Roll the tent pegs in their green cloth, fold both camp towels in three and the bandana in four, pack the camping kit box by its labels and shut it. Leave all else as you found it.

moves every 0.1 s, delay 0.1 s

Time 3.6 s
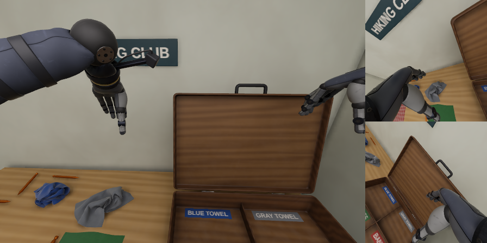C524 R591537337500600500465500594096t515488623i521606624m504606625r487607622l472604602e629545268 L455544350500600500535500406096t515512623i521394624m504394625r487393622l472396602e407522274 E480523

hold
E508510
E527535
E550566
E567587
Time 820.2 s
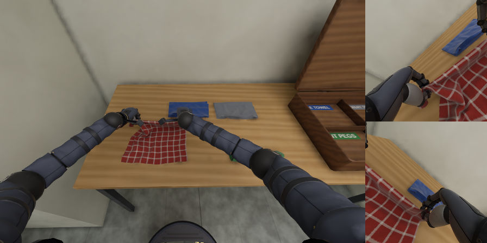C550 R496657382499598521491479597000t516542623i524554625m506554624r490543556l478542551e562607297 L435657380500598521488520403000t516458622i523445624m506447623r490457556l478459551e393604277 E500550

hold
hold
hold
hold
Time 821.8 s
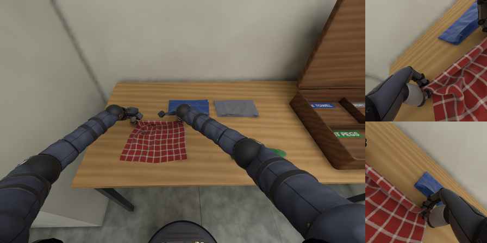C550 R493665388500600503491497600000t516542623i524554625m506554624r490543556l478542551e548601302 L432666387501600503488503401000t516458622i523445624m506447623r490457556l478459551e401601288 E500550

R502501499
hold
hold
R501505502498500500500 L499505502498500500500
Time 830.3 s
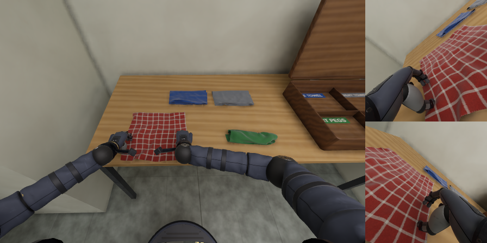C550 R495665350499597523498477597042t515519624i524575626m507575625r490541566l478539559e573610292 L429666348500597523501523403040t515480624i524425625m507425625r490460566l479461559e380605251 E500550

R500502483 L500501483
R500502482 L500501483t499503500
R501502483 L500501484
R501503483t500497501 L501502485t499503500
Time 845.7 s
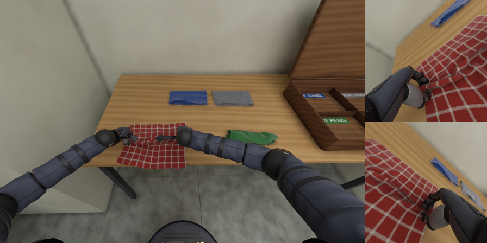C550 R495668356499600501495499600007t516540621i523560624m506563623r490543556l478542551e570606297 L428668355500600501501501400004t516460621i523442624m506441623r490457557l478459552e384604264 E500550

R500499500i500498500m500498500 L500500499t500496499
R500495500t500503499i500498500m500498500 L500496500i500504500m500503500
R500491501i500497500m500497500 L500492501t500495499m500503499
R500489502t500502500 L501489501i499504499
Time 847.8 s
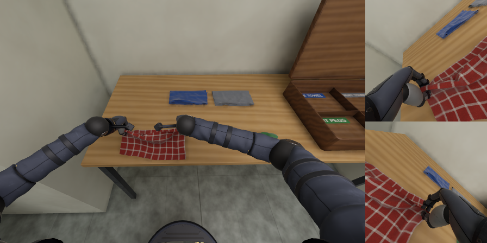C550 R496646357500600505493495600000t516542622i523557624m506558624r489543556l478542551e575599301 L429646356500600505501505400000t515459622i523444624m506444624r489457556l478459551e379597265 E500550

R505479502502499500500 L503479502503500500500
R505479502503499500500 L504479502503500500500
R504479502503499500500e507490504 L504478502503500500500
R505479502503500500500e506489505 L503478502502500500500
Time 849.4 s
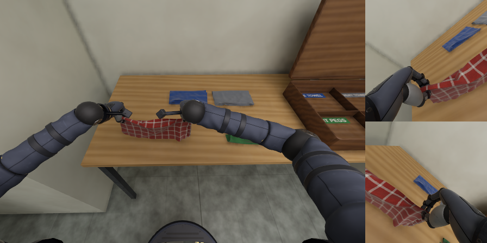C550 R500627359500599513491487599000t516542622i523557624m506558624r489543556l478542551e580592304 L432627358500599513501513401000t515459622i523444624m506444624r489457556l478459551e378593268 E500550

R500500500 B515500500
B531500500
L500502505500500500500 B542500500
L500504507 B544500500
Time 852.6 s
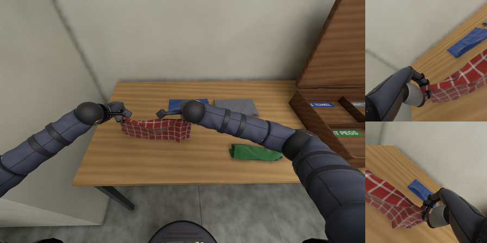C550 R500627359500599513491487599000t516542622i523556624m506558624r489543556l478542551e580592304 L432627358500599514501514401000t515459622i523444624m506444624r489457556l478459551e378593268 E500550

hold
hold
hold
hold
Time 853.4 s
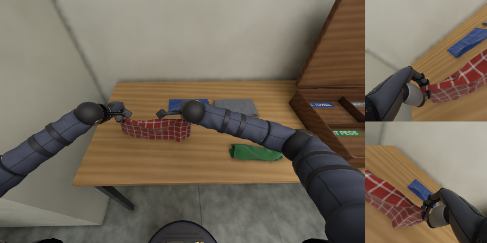C550 R500627359500599513491487599000t516542622i523556624m506558624r489543556l478542551e580592304 L432627358500599514501514401000t515459622i523444624m506444624r489457556l478459551e378593268 E500550

hold
hold
hold
hold
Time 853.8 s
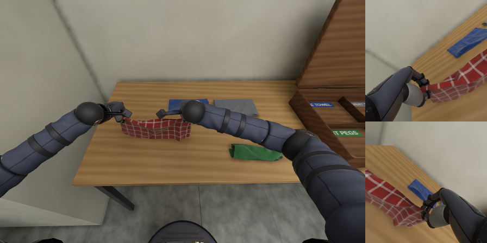C550 R500627359500599513491487599000t516542622i523556624m506558624r489543556l478542551e580592304 L432627358500599514501514401000t515459622i523444624m506444624r489457556l478459551e378593268 E500550

hold
hold
hold
R497500510500494500500 L499499494500493500500
R493500519500488500500 L497499489500487500500
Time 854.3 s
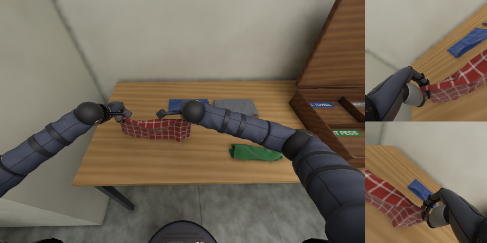C550 R500627360499599513490487599000t516542622i523556624m506558624r489543556l478542551e580591304 L432627358500599514503514401000t515459622i523444624m506444624r489457556l478459551e378593268 E500550

R492499523500486500500 L497500487500485500500
R491499523500485500500 L497500487500485500500
R492499522501485501500 L497499487500485500500
R492500522501485501500 L497499488500485501500
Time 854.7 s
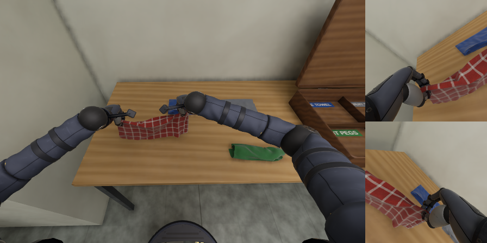C550 R496627370497599513469487594000t516542622i523556624m506558624r489543556l478542551e579588306 L431627352497599514525514404000t515459622i523444624m505444624r489457556l478459551e380596267 E500550

R489500522501487501500 L498500492500486501500
R486501522501489501500 L498502495500488501500
R484502521501489501500 L498503497500490501500
R484502521501489501500 L498503498500490501500
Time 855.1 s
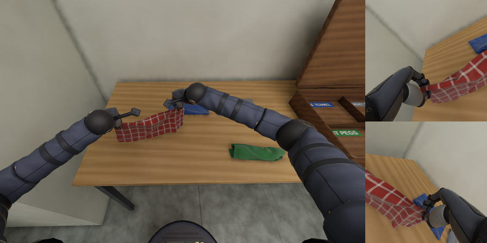C550 R491627379493599513452486586000t516542622i523556624m506558624r489543556l478542551e573585309 L429627349493599513544515411000t515459622i523444624m505444624r489457556l478459551e383600268 E500550

R484503520501489501500e480490509 L499502498500490501500
R485502520501489501500 L499502497501490501500
R485501521501489501500 L499502497501489501500
R484502521501489500500 L499503498500489500500
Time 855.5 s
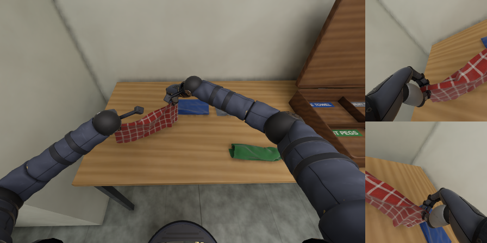C550 R483628388490599512438484577000t516542622i523556624m506558624r489543556l478542551e563581313 L428628348490599513557516419000t515459622i523444624m505444624r489457556l478459551e387603270 E500550

R484502521501489500500 L498502498500490500500
R486502519502490501500 L498503497501491501500e507503505
R494508509502494502500 L501508496501494502500
R503515499502498501500 L505514495501498502500
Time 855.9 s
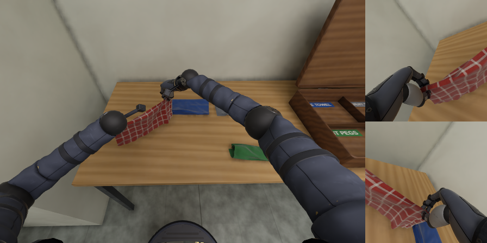C550 R477630397487598512427483566000t516542622i523556624m506558624r489543556l478542551e550580313 L428630347488598512568518429000t515459622i523444624m505444624r489457556l478459551e391605272 E500550

R507517495502500501500 L507517494501500502500
R508516494502500502500 L507516494502500502500
R509517492502500502500 L508516491502500502500
R510516489502500502500 L510516489502500502500
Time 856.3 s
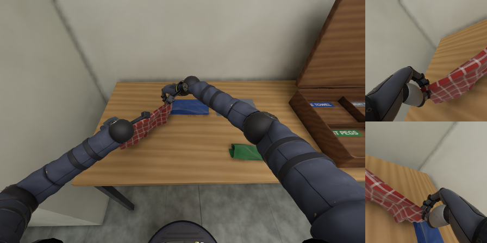C550 R479637395485598514427479565000t516542622i523556624m506558624r489543556l478542551e555585311 L430637344485598515568521430000t515459622i523444624m505444624r489457556l478459551e392609270 E500550

R512515488503500502500 L513515488502500502500
R514515488503500502500 L513514488502500502500
R514515488502500503500 L513515487502500502500
R513515488501500503500e520510491 L513516487502500502500e506507496
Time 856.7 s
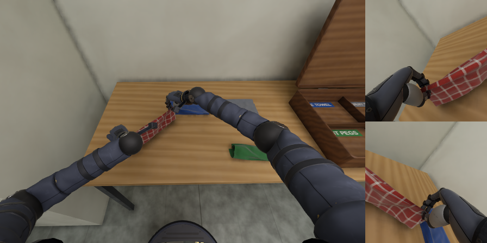C550 R484644390482597518428474564000t516542622i523556624m506558624r489543556l478542551e565592308 L436644339482597517567525430000t515459622i523444624m505444624r489457556l478459551e396613267 E500550

R513516487502500502500e521509491 L513516487502500502500
R514516485502500502500e521511489 L514515486502500502500
R516516485502500502500 L515516485502500502500
R516515485502500502500 L515516485502500503500
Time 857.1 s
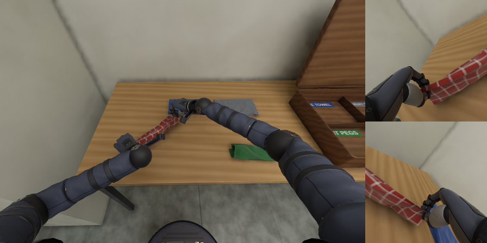C550 R491651384479595521429470564000t516542622i523556624m506558624r489543556l478542551e575596303 L442650333479596521566530431000t515459622i523444624m505444624r489457556l478459551e400617265 E500550

R515516485502500502500 L515516485502500502500
R514516485502500502500 L515515485502500502500
R514514486501500502500 L514514486502500502500
R513512488501500502500 L512513488
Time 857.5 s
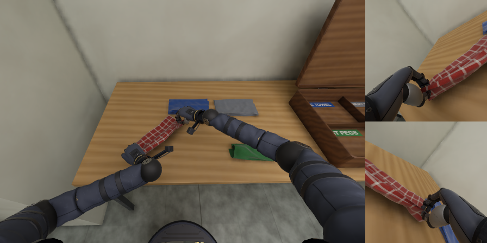C550 R497658377476594524430466563000t516542622i523556624m506558624r489543556l478542551e582601297 L448657327475594524565534432000t515459622i523444624m505444624r489457556l478459551e405621262 E500550

R512512489 L512512488501500501500
R511512489501500501500 L512512488e514512486
R512512489501500501500 L512512489501500501500e516514480
R511511489501500501500 L510511489e515512481
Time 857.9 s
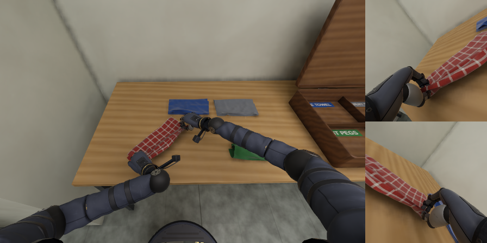C550 R502663373474593525431464562000t516542622i523556624m506558624r489543556l478542551e587604292 L454663322474593525565536433000t515459622i523444624m505444624r489457556l478459551e411626257 E500550

R507507493 L506506493e509506489
R502502498
hold
hold
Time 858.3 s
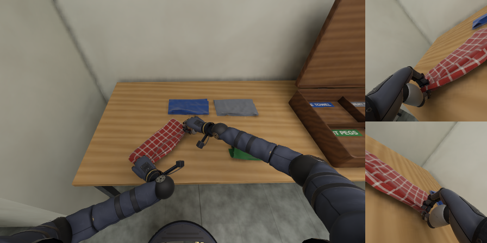C550 R504665370473593526431462562000t516542622i523556624m506558624r489543556l478542551e588605291 L456665320473593526564537433000t515459622i523444624m505444624r489457556l478459551e413628254 E500550

hold
hold
R502500498t500503499i499497499m500498500 L502500498t501496499i500503499m500502499r500500501l500500501
R503501496t500496501i500503500m500503501r500500503l500500502 L504501497t501503500i500498500m501497500r500500503l501501503e506504492
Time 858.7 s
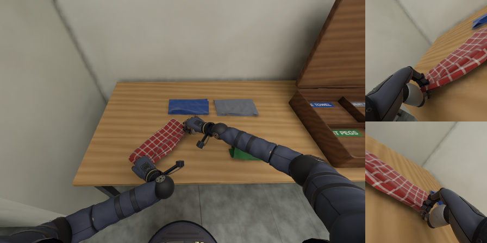C550 R505665370473593526431463562000t516542622i523556624m506558624r489543556l478542551e589605290 L456665320473593526564537433000t515459622i523444624m505444624r489457556l478459551e413628254 E500550

R504501496t499487502i500509501m500507501r501497505l501497505 L504501496t500512502i501491501m501491501r500502504l501502507e508506489
R504500496t499485502i501510501m500509501r500498505l501497507 L504500495t500514502i500489501m501489501r501502508l501501505e506504491
R503499497m500506501 Lm500492501e503502495
Rr500500502l500500504 Lr500501505l500500502
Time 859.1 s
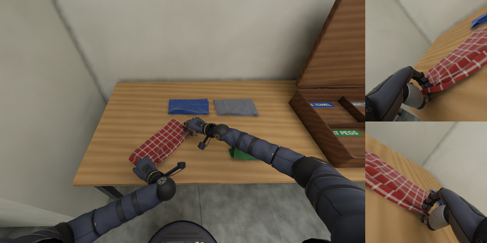C550 R506665369473593526431463562021t515530624i524565625m506566625r490540562l478539557e590605289 L457665318473593526564537433021t515470624i524435625m507435625r490459563l479460557e415629250 E500550

Ri500501500r500500502
Rr500500502
Rr500500502l501500500 L501500499l500500501
R505500495r500500502 L506500495e507504493
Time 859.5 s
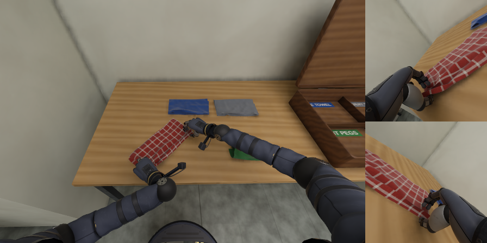C550 R507665368473593526431463562026t515527624i524567625m506567625r490540564l478539560e591605289 L458665318473593526564537433025t515473624i523433626m506433625r490460566l478460559e416629250 E500550

R510500490 L510500490e514507485
R513500488 L512499488l501501501e516507481
R512500487 L513499487e516506481
R511499489 L511500489e514505484
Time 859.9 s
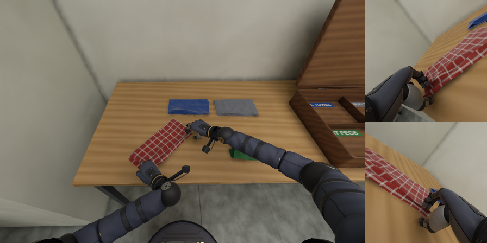C550 R511665364473593526431463562026t515527624i524567625m506567625r490540566l479539560e596605284 L462665313473593525564537433025t515473624i523433626m506433625r490460566l479461560e422632243 E500550

R510499490499500499500 L510500490e513504486
R510499491 L510499491500500499500e513504485
R510499490499499499500 L510498491499500499500e514503483
R507494492498500499500 L508494492498500499500e512502486
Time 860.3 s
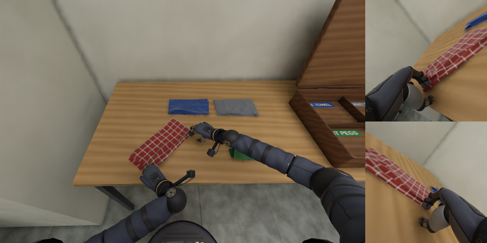C550 R516665359474593525430464562026t515527624i524567625m506567625r490540566l479539559e601605281 L467665309474593525565536432025t515473624i523433626m506433625r490460566l479461560e428634236 E500550

R504489495498500498500 L505489494498500498500e508501490
R503488496498500497500 L503488496498500497500e505501495
R503486498497500497500 L502488497498500497500
R501486500497500497500 L500486500497500497500
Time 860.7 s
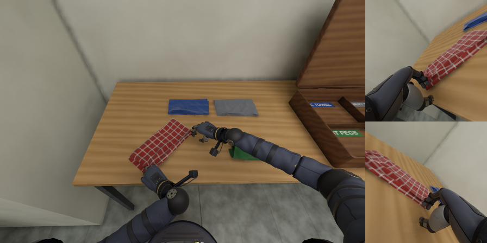C550 R518660357478595522429469563026t515527624i524567625m506567625r490540566l479539559e603603280 L469660307478595522566531431025t515473624i523433626m506433625r490460566l479461560e431634233 E500550

R498485502497500497500 L498485502497500497500
R497485503497500497500 L497485503497500497500
R496484503497500497500 L497485503497500497500
R496485503496500497500 L497484504497500497500
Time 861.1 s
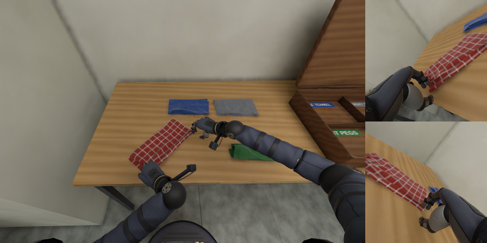C550 R517653358482597518428475565026t515527624i524567625m506567625r490540566l479539559e603600283 L468653308482597517567525430025t515473624i523433626m506433625r490460566l479461560e431634235 E500550

R497485503497500497500 L497485503497500497500
R498491501498500498500 L498491502
R499497500
R500500500
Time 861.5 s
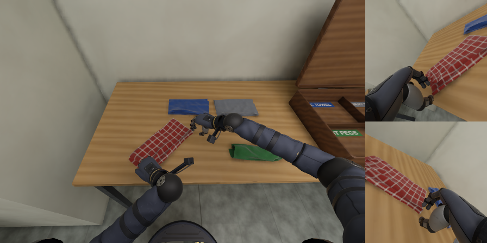C550 R516649359485598514427479566026t515527624i524567625m506567625r490540566l479539559e602599286 L467649309485598515568521429025t515473624i523433626m506433625r490460566l479461560e432635236 E500550

hold
R500500499t500495500i500505500m500505500 L499500501500501500500t500505500i500496500m500496500
R500499496499505500500t500487500i500513500m500513500 L495499509499506499500t500513500i500488500m500487500
R500497493498510500500t500479500i500521500m500520500 L491497518499512498500t500520500i500480500m500480500e485498504
R499497492498512500500t500475500i500524500m500524500 L489496521499514498500t500525500i500476500m500476500e485498501
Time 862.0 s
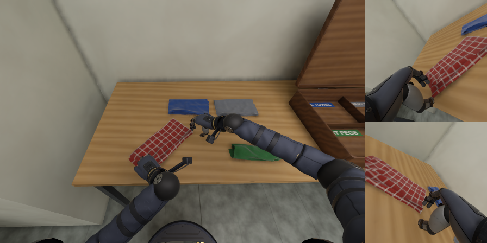C550 R516649357486598514432480571051t515514624i524580625m506580626r490540566l479539559e602600284 L466649313488598515561519423050t515485624i523420626m506420625r490460566l479461560e428634237 E500550

R499496492498513500500t500481500i500518500m500518500 L489496521499515498500t500519500i500481500m500481500e482496502
R499496491498513500500 L489496522499515498500
R500497491498512500500 L489496522500515498500
R500497492498512500500 L489496522500515498500t500501500
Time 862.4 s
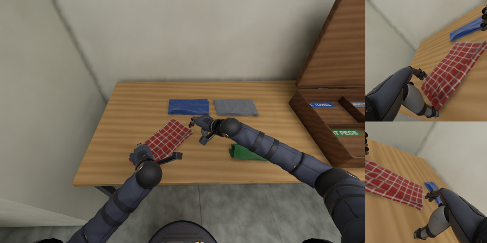C550 R516647354488598513447482583088t515495624i524598625m506598626r490540566l479539559e600605280 L461647322494599515543516411088t515504624i523401626m506402625r490460566l479461560e420632240 E500550

R500496492498513499500 L489497521499515498500
R499496492498513499500 L489497521499514497500
R498497492497512500500 L490497522499515497500
R493499493497512502500 L493498522499516497500
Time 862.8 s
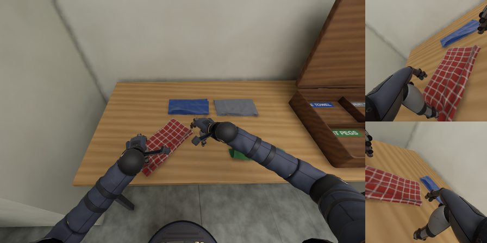C550 R516646350491599512465486592088t515495624i524598625m506598626r490540566l479539559e597610278 L457646332501599514522514403088t515505624i523401626m506401625r490460566l479461560e409627245 E500550

R487501493498513503500 L497500522498516497500
R485501494498513503500 L499500522498516496500
R484501494498513503500 L499501522498517496500
R484501494498513503500e478511501 L498501522498517496500
